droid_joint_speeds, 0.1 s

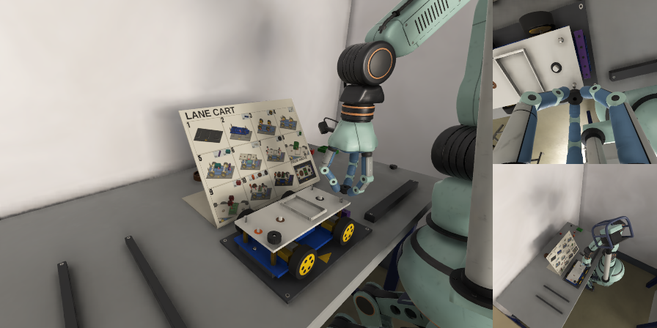R joints -58 -14 139 -12 50 -160, 133 211 117, 0 0 -100, -71 -70 0, 19, tips 0 -17 146, 16 9 146, -15 9 146. Torso joints 165. Base. Camera -94 687 360, 71 -60 -37, -64 -77 0

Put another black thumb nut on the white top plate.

[0.05, 0.06, 0.01, -0.01, -0.08, -0.41, 0.97, 0.000, 0.000, 0.000, 0.000, 0.000, 0.000, 0.000, 0.000, 0.000, 0.000, 0.000, 0.000, 0.00]
